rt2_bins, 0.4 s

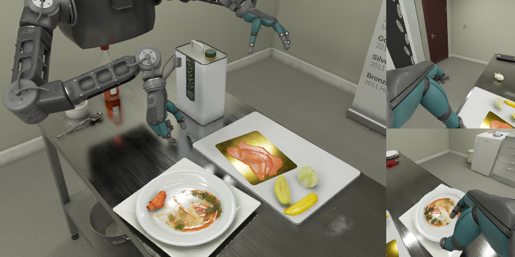R 562 -110 1081, 37 41 -83, 50 -84 -19, 30, tips 15 15 124, 15 78 125, 6 44 74, -10 40 66. L 508 295 1208, 51 -24 -82, -60 -78 -14, 96, tips 15 12 123, 21 -106 124, 4 -106 125, -13 -107 122. Camera 1266 -621 1742, -63 50 -59, 62 78 0

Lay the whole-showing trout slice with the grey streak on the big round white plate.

0 131 179 109 129 113 185 165 128 128 128 128 128 128 128 128 128 128 128 128 128 128 128 128 128 128 0 128 128 128 128 128 128 128 128 128 128 128 128
